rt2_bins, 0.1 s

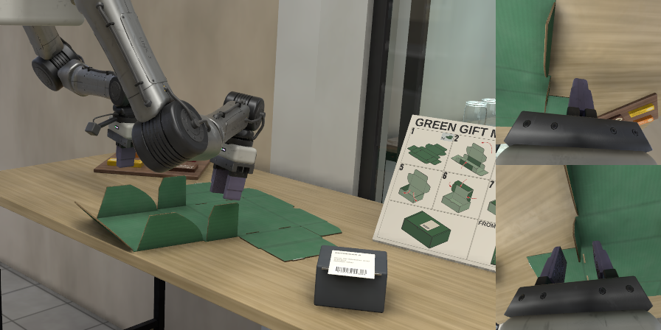R 372 -210 108, -20 0 -98, 2 100 0, 46. L 272 85 115, -1 10 -100, -9 99 10, 0. Base. Camera -423 -1490 532, 54 81 -24, 84 -54 4

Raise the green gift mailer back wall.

0 128 128 128 128 128 128 131 120 132 129 130 128 130 252 128 128 128
